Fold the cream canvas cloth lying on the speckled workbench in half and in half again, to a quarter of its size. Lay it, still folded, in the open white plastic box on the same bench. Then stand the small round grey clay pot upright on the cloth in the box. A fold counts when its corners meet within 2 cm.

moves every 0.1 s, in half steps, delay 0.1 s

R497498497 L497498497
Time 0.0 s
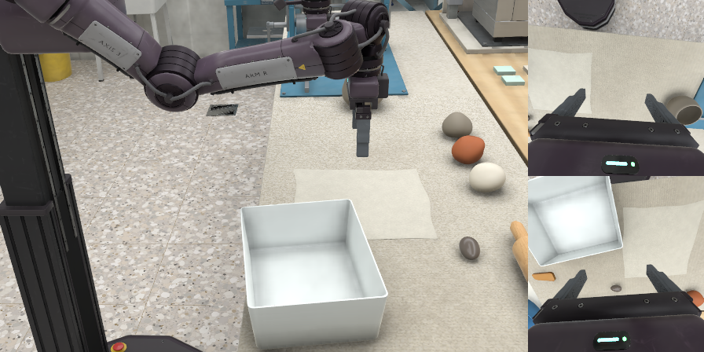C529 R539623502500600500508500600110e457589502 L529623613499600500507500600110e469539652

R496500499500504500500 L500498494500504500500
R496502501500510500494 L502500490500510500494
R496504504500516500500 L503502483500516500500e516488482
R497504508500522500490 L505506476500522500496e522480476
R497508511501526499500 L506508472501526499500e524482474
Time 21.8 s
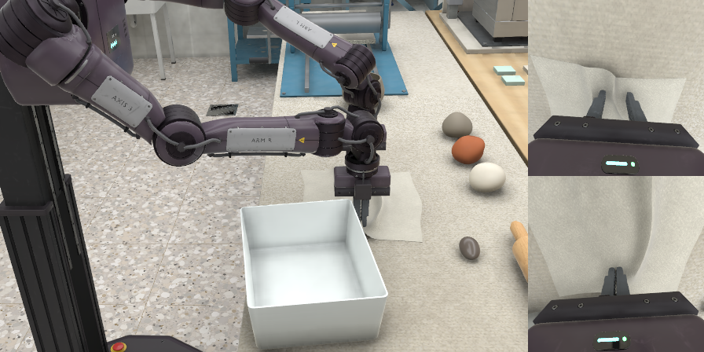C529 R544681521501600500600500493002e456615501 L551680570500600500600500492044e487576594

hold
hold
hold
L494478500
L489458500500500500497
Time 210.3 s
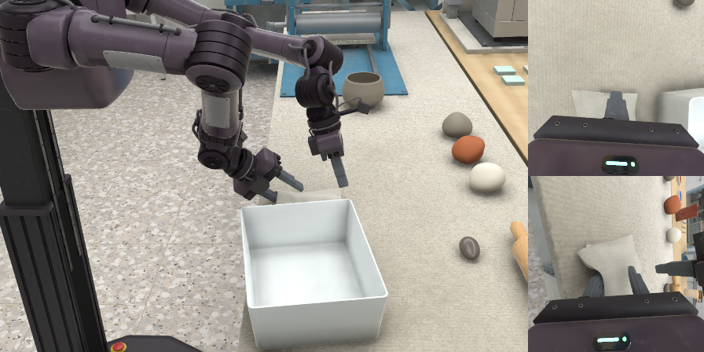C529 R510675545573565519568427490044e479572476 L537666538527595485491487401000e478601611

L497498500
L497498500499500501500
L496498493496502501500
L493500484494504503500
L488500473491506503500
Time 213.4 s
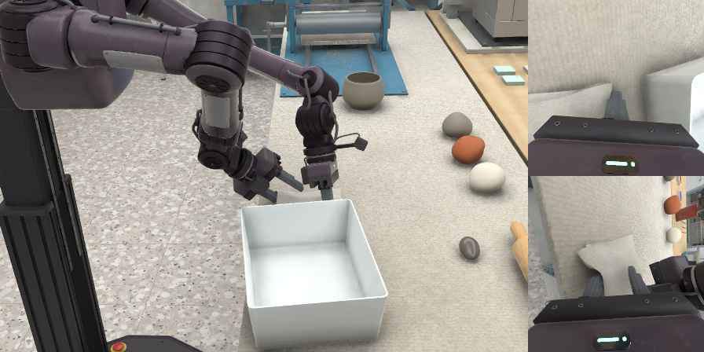C529 R510675545573565519568427490044e479572476 L529679522513592462476466409000e474607607

hold
L499498504
L498496510
L498496513
L498496510
L498496510
L498494510
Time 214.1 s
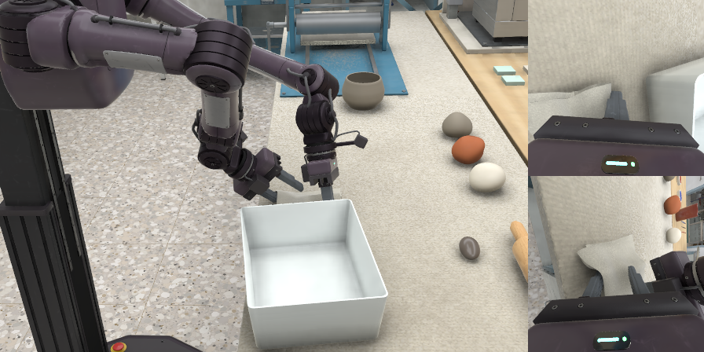C529 R510675545573565519568427490044e479572476 L529679525513592462476466409000e474607609

L498496507
hold
hold
hold
L499488496500498500500
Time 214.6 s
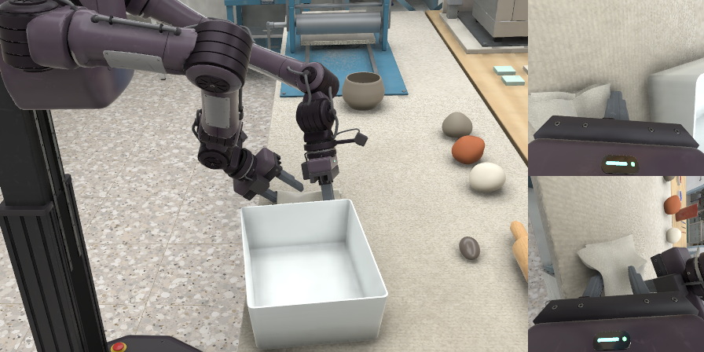C529 R510675545573565519568427490044e479572476 L529679526513592462476466409000e474607610

L497478491501498499514
L499468490504496499507
L500466494506496500508e509492483
L503468500507496499500
L504474507507494499513
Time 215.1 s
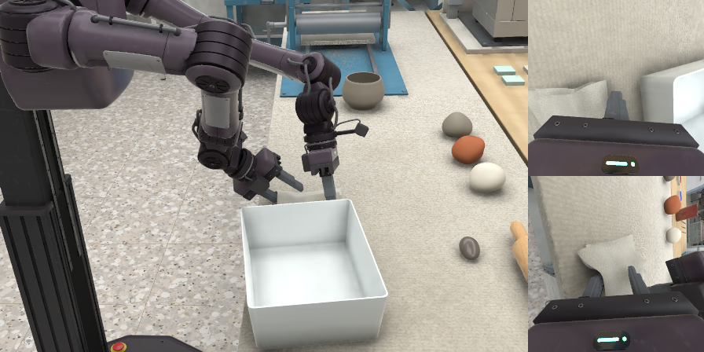C529 R510675545573565519568427490044e479572476 L530672524514593465479469407002e475605609

L508476523507492499500
L509480541507492499515
L512484555507494499500
L515488561507494499503
L515492561507494499500
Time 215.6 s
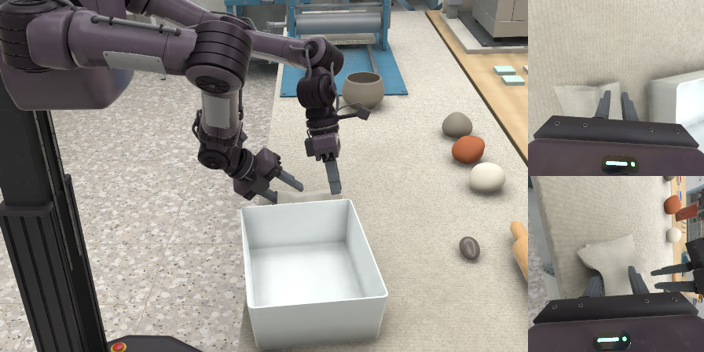C529 R510675545573565519568427490044e479572476 L533667534518595473485475404022e477603612

L513498557507494499500
L512504553507494499500
L509510550507496499503
L506516550506496497500
L506520547506496497500
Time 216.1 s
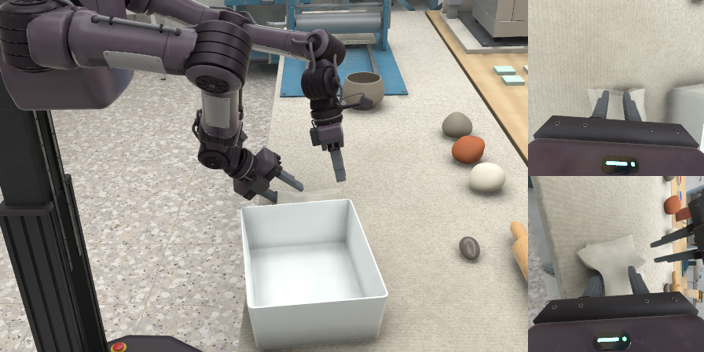C529 R510675545573565519568427490044e479572476 L537668549520596480489482402025e476601619

L505524537504498499500
L502526525503498500500
L498524513
L497522506
L497518503501500499500
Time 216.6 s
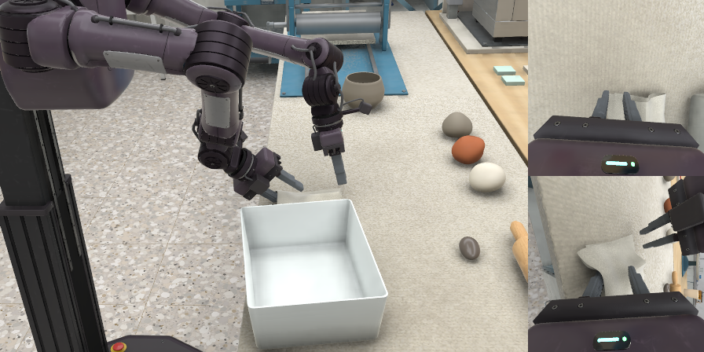C529 R510675545573565519568427490044e479572476 L539675557521596483491484402025e474603623

L497512500
L499508499
L499504499
hold
hold
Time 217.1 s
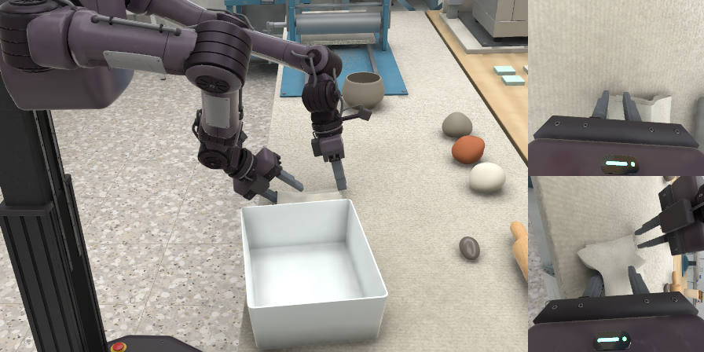C529 R510675545573565519568427490044e479572476 L539678557522596483491485402025e473604623

L497504497
L497508494
L497508494
L497506497
L496504499
L497504497
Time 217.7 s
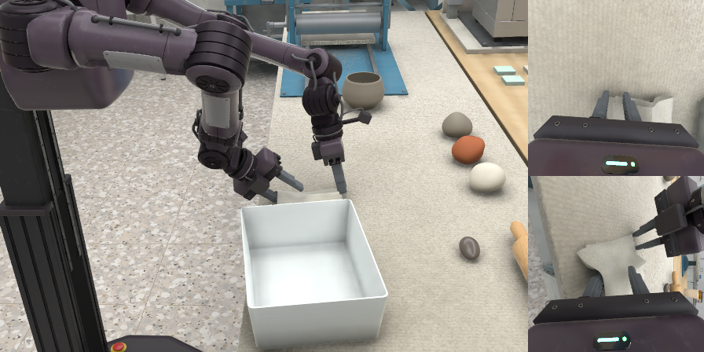C529 R510675545573565519568427490044e479572476 L539680556522596483491485402025e473604622

hold
hold
L497504497
hold
hold
L497504497506500500500
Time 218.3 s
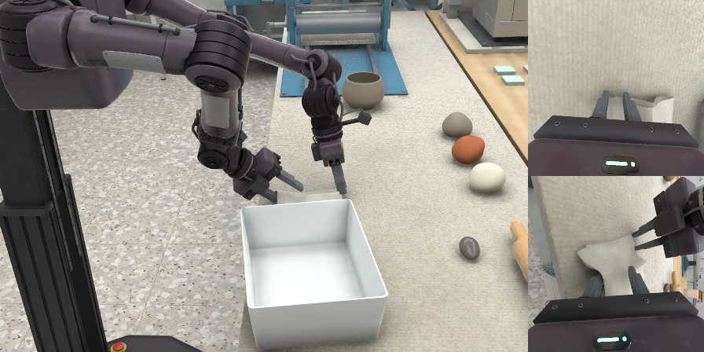C529 R510675545573565519568427490044e479572476 L539680556522596484491485402025e473604622

L497506497511498500500
L497506497513498499500
L497504497513500499503
L497504500508500500497
L497502500501498501490
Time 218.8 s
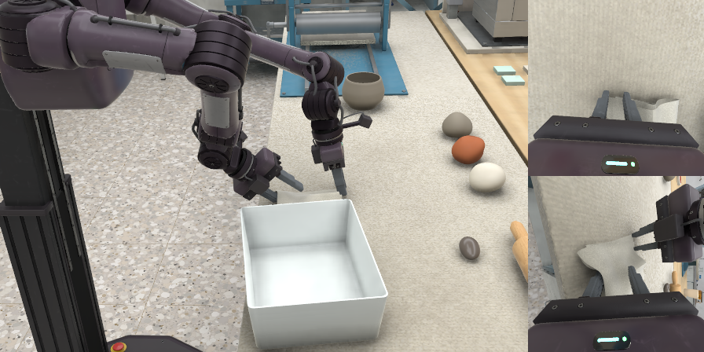C529 R510675545573565519568427490044e479572476 L539681556523597494492496400025e475603618

L497502500497500500490
L499502501
L499502504
L497502503497500500494
L499502504
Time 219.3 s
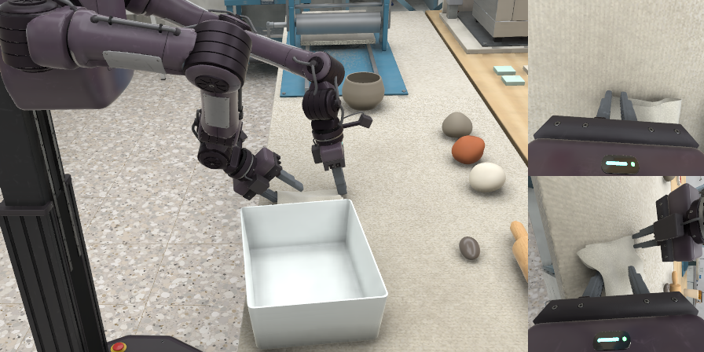C529 R510675545573565519568427490044e479572476 L539681557522597493492495400010e475603618

L499502504497500500500
L498502507497500500500
L498500507497500500500
hold
L497500503499500501505
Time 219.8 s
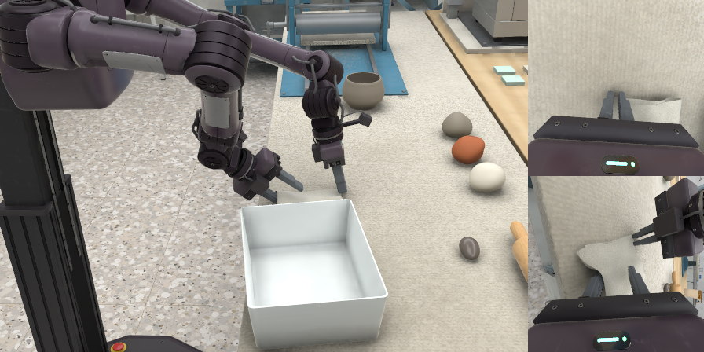C529 R510675545573565519568427490044e479572476 L539681558522597490491492401009e474603620

L497500503
hold
hold
L497500500501500499505
L499502501501500499496
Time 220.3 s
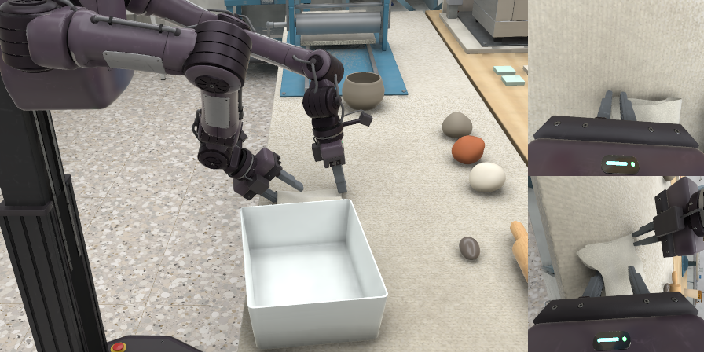C529 R510675545573565519568427490044e479572476 L539681558522597490492491401014e474603620

hold
hold
L499500501500500500495
L497500500
L497500497500500500503
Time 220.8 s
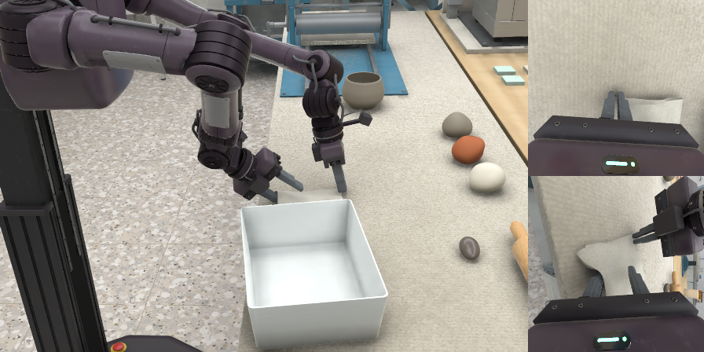C529 R510675545573565519568427490044e479572476 L539681558522597490492492401005e474603620

hold
hold
L497500500
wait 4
L497498500
L497494500
L499488499
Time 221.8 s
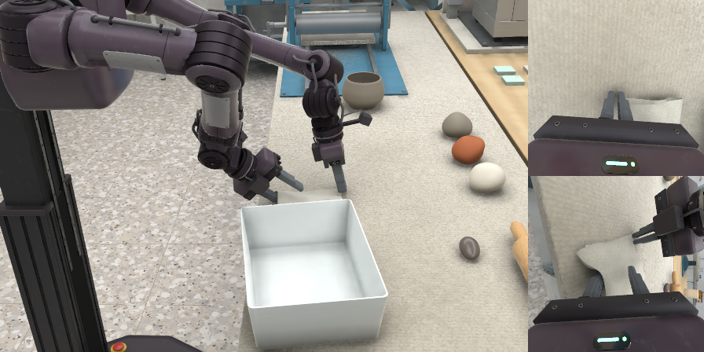C529 R510675545573565519568427490044e479572476 L539681558522597490492492401007e474603620

L499484499
L497480500
L496478501500500500504
L497474508
L498472516497500500510
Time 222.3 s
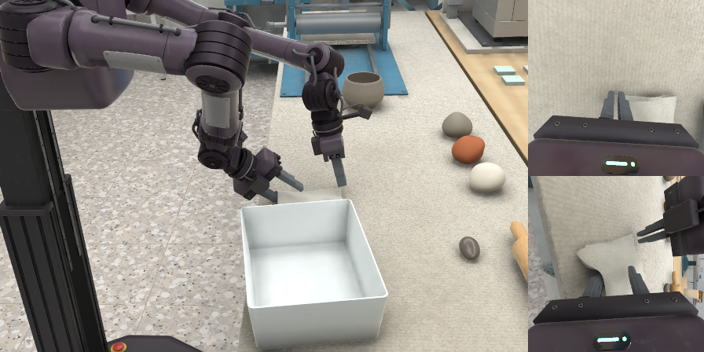C529 R510675545573565519568427490044e479572476 L539676558522597490491492401007e475602621

L501470524
L501466530497500500516
L502468531497500500500
L504472530
L502478523499500501500
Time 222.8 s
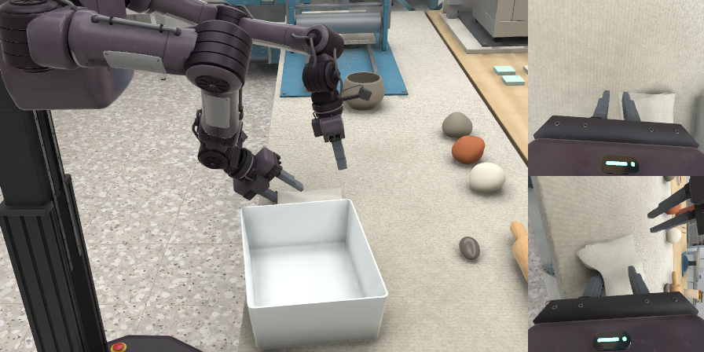C529 R510675545573565519568427490044e479572476 L540668566522597488491489401023e474600628

L500482514
L496490507
L497496503500500500505
hold
hold
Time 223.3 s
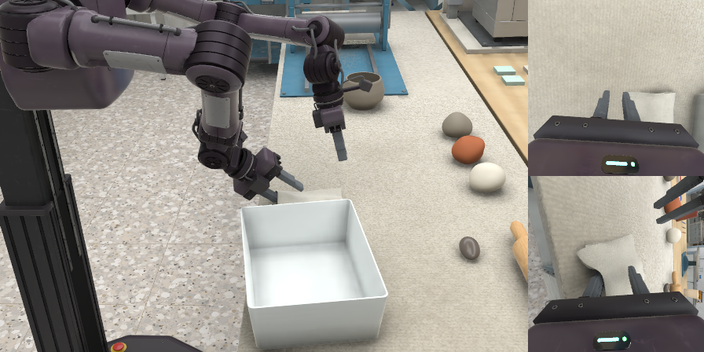C529 R510675545573565519568427490044e479572476 L540665569522597487492488401023e473598630

hold
L497498497500500500497
hold
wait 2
R497500500500500500492 L497490514503498497503e503484511
R497500500500500500483 L498478530504496496500e504470524
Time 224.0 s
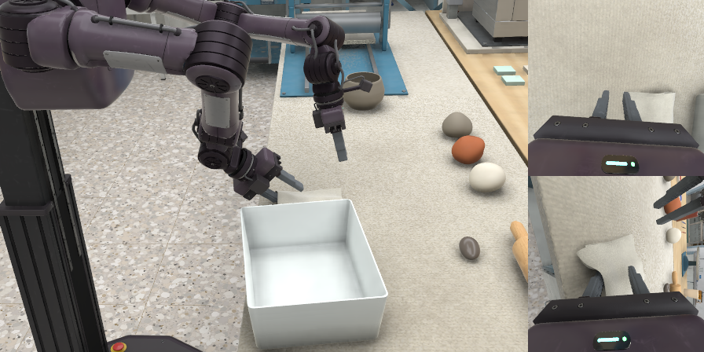C529 R510675545573565519568427490044e479572476 L540665569521597487492488401025e474598630

R496500499 L501466547506494494500e505458531
R494502500500500500475 L502460559510490493504e504450535
R493504498 L503454572513488493500e501440538
R493506498500500500492 L500452578513488493500e497434542
R493506498 L499452582513488493500e491432542
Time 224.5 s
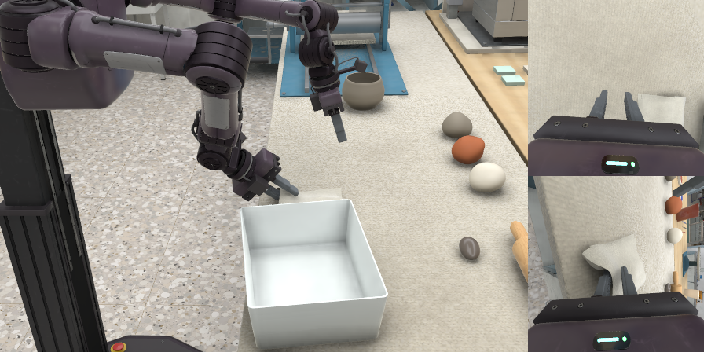C529 R509676545573566519568427490018e479573476 L541657583528596496499496400029e473586640

R492506500500500500495 L496456582513488493500e487436538
R492506500500500500495 L499462579513488493500e485442531
R489508500500500500500 L503470578513488493504
R492506500 L506476578513488493500
R492504500 L504486579513488493506
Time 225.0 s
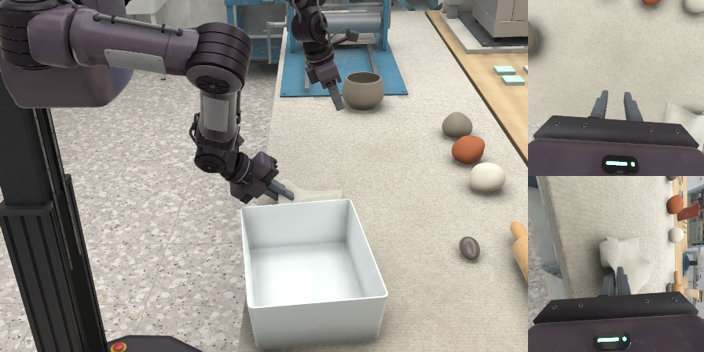C529 R508678545574565519567427490005e479573478 L542646606534593510510507401029e469570651

R493502498501500501490 L504490582513490493500
R493504498 L504494585513490493500
L507494588513488490500e480492519
Re500506494 L510494588513488490503
L509492589513488493500
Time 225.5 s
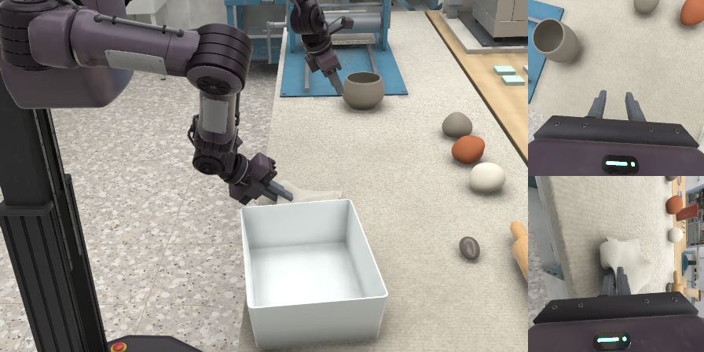C529 R508678545574564519566426490005e479575478 L545644629539589525522517404035e462568658

L506492592511488492500
L504496591511490492500
L509494586513490493504
L510494585513488493500
L511494586511488492500
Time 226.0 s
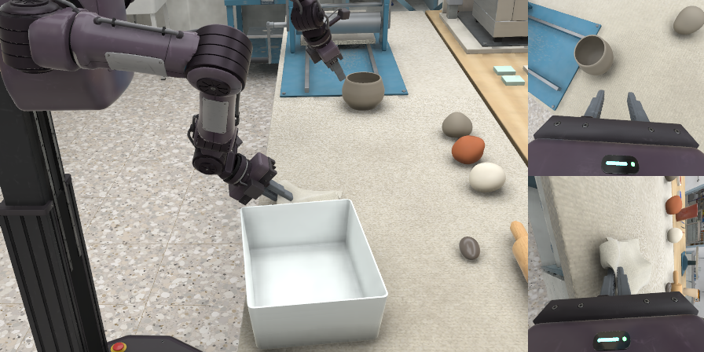C529 R508678545575564518566426490005e479574478 L548643655541582539533526409042e456568663

L507494588511488492500
L504494588511490492503
L503496578511490492500
L502498562510492493500
L502496542507494496500
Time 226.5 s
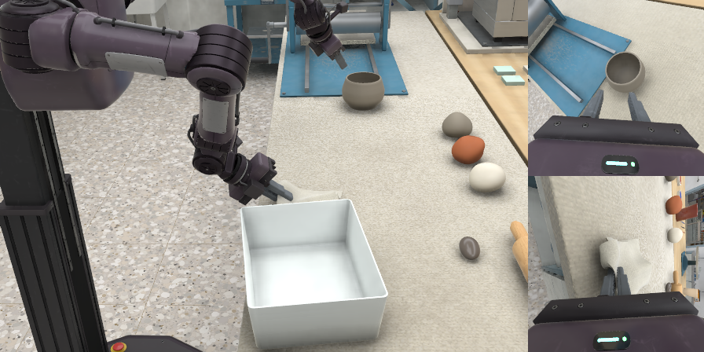C529 R508678545574564518566426490005e479574478 L551642679542575552545532417045e452568666

L502494528
L501496513501498499500
hold
hold
hold
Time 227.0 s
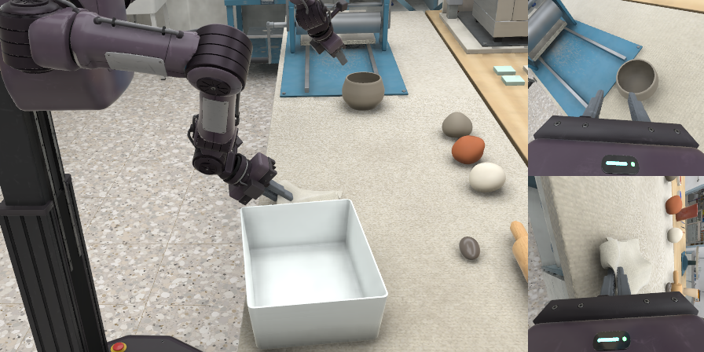C529 R508678545574564519566426490005e479574478 L552642686542572555548534419045e452569666

hold
hold
L497496497
hold
L497496497
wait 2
R496492499500498506500
R500478497501498507500
R504464496504498510500
R511450495504498510500
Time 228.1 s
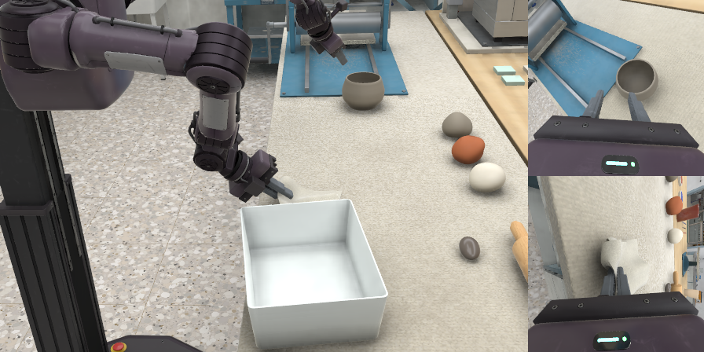C529 R508676545573566519568427491004e479573476 L552642686542572555548534419045e452569666

R511442495503500511500
R511438495504502513500
R516434493503504514500 L497498497
R516434490503506514500
R516434490504510516500
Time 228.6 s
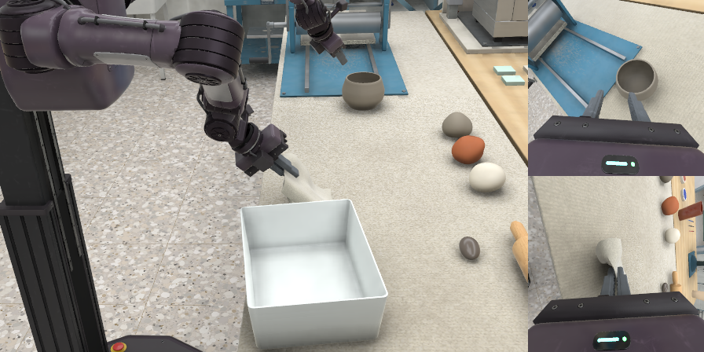C529 R512660544565573521576436488004e476565464 L551642686542572555548534419045e452569666

R514434492504512516500
R510438490503514514500
R507442490504514513500
R506442489504516510500
R503442483504518510500
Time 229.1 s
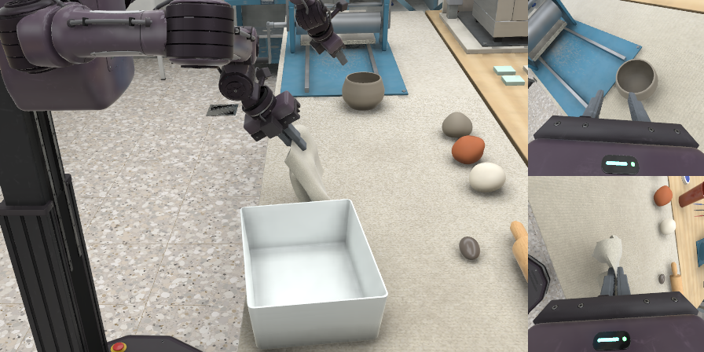C529 R515643542556581518582448477004e474557459 L552642686542572555548534419045e452569666

R499442476504520510500
R496438467504524507500
R495436460504528507500
R496436456504528507500e485450490
R496442453506530506500e479434493
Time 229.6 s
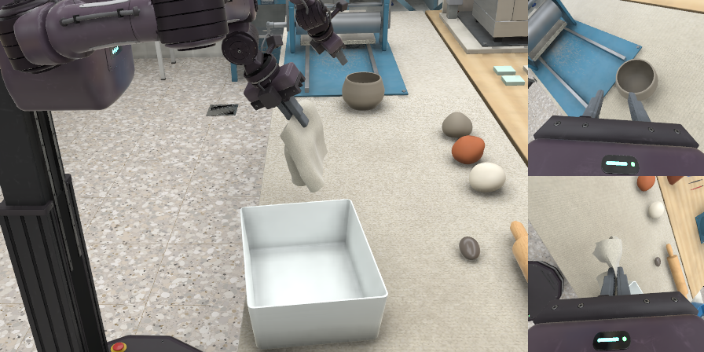C529 R516627534552585510579456457004e472549457 L552642686542572555548534419045e452569666

R494450450506530506500e473432493
R489462449504530504500e473444493
R492472449504528504500e476456493
R494488445504528504500e478468488
R494498439504526504500e476476484
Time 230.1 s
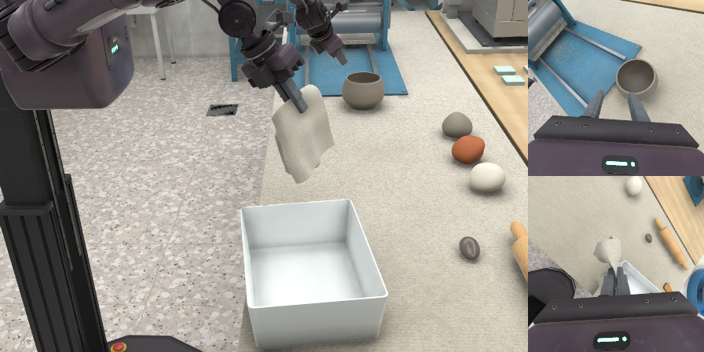C529 R514615522550587500566462435004e464533453 L551642686542572555548534419045e452568666

R494500433503526503500
R494498431504526501500e472490471
R495498426504526501500e467486471
R498498426503524503500
R497500425503524503500
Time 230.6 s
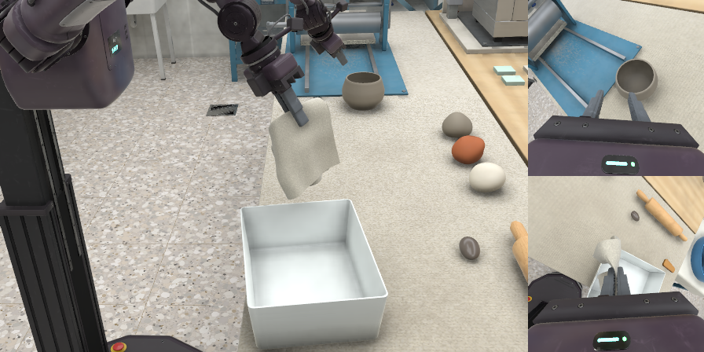C529 R514614503546588491549466419004e456528445 L552642685542572555548534419045e452568666

R495502426504526501500
R495502426504524501500
R495502426504524501500e472510468
R493506429503524500500
R493508435503522500500
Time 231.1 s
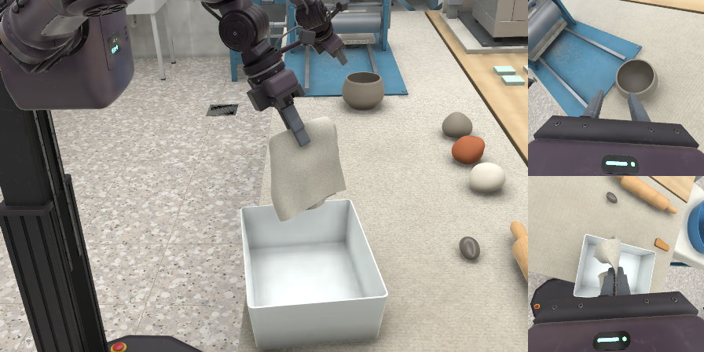C529 R513615483541590484530471409004e447532435 L552642685542572555548534419045e452568666

R494518436503522500500
R497528439503522500500
R498532449503518500500
R498528460503514500500
R498520472501512501500
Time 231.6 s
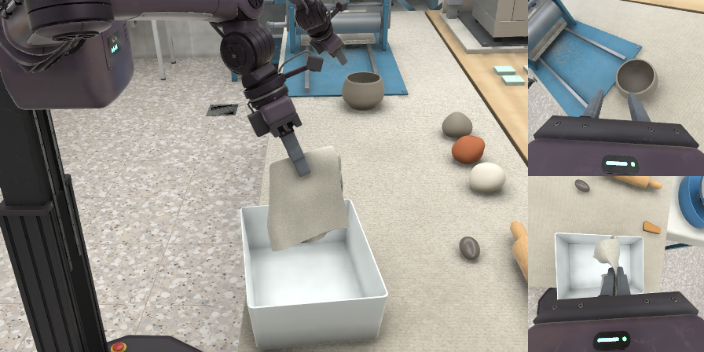C529 R512621467537591479511473404004e441537428 L551642686542572555548534419045e452568666

R499512482500508500500
hold
R497500497501502499500
hold
hold
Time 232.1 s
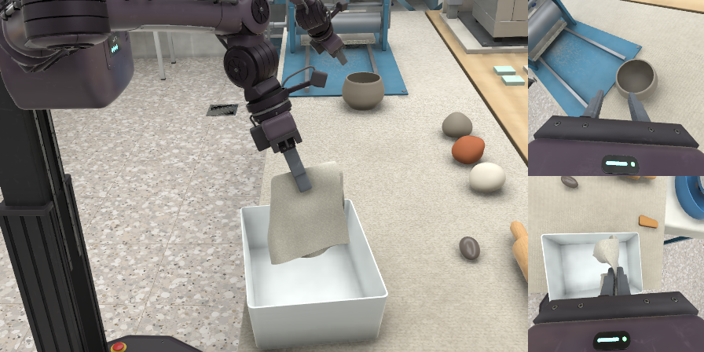C529 R512624463535591478506474404004e440540426 L552642686542572555548534419045e452568666

hold
hold
hold
hold
hold
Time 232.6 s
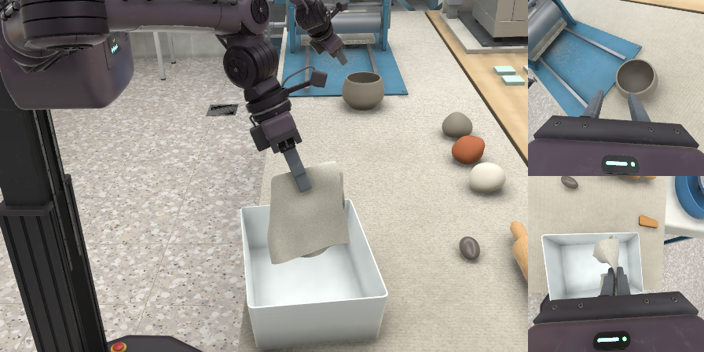C529 R512624463536591478505474404004e440540426 L552642686542572555548534419045e452568666

hold
hold
hold
hold
R497496494494500500500
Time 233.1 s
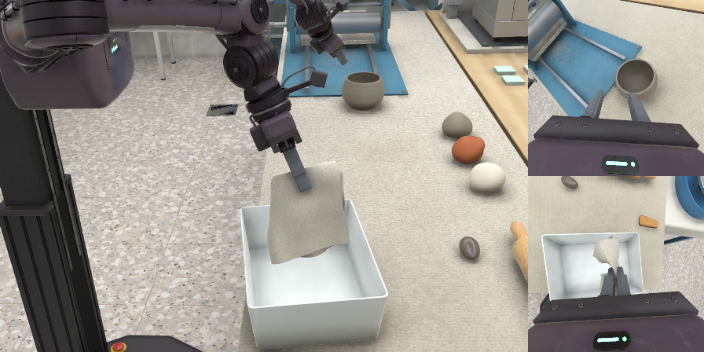C529 R512624463536591478505474404004e440540426 L552642685542572555548534419045e452568666

R497492486489500500500
R497490480484500498500e517482517
R496488476479500498500
R496486470476502498500
R498488463476502498500
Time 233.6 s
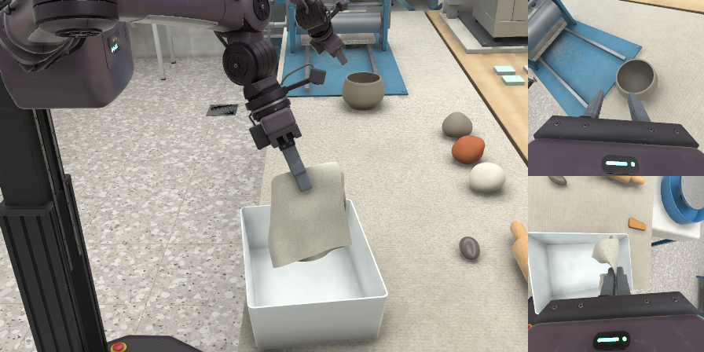C529 R512622459536586465506461408004e443536429 L552642685542572555548534419045e452568666

R501490460476500498500
R502494459477500497500e517484523
R501498455479500498500e512476524
R501498449479500498500
R501502446479500498500
